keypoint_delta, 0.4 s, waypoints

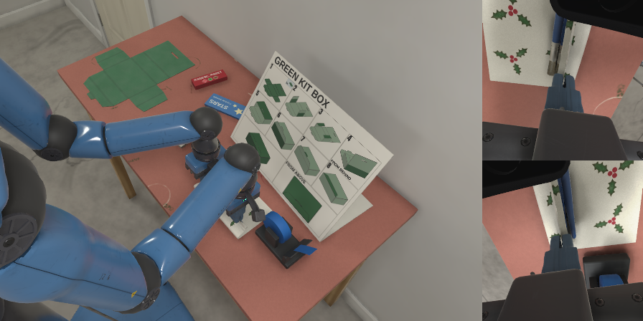R -10 868 456, -6 100 -5, 78 8 63, 2. L -92 865 556, -6 100 -5, -78 -8 -62, 2. Camera 919, 0 81 59, 100 0 0

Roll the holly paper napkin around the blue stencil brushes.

R518495516472491476478499481 L520495516470491476476500481
